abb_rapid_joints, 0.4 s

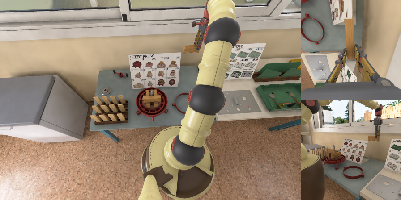R joints 38 41 12 53 0 73 70, 639 -468 1086, 1 -1 -100, 95 -30 1, 25. Torso joints 234. Base. Camera 39 160 1707, 43 -18 -88, -38 -93 0
MoveAbsJ [37.6,40.5,11.6,53.4,-0.1,73.5,70.1], vmax, fine, tool0;
g_MoveTo 25.2;
Set_torso [233.9];
Set_base [0.0,0.0,0.0];

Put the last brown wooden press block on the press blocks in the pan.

MoveAbsJ [33.2,25.3,18.9,70.9,0.0,64.6,74.5], vmax, fine, tool0;
g_MoveTo 0.7;
Set_base [0.0,-0.2,0.0];
